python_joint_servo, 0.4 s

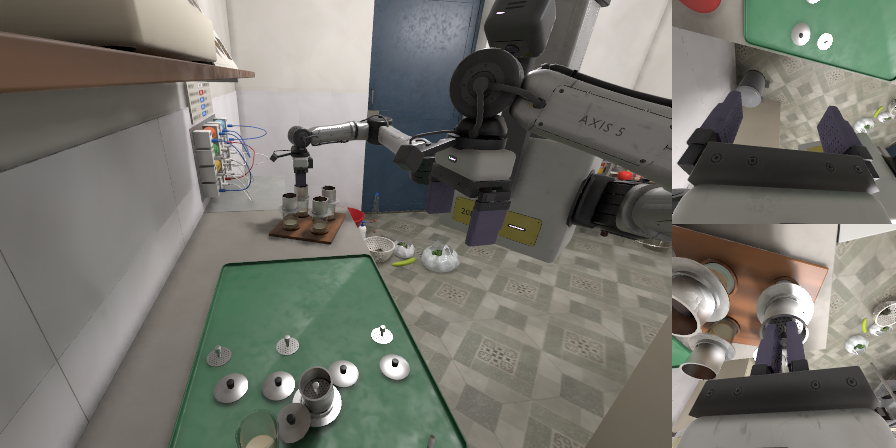R joints 78 122 -81 105 -84 87 -163, 171 -694 955, 0 0 -100, -56 -83 0, 10. L joints 110 25 -80 96 111 -106 45, 475 71 1153, 0 0 -100, -52 -86 0, 94. Torso joints 242. Base. Camera 877 236 1329, -63 -65 -43, -72 69 2
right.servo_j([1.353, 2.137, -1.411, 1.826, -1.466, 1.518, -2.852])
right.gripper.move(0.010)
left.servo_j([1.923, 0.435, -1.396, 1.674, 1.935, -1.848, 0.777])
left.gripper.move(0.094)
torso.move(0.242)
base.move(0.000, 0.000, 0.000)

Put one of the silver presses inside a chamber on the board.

right.servo_j([1.352, 2.135, -1.439, 1.828, -1.473, 1.489, -2.852])
right.gripper.move(0.000)
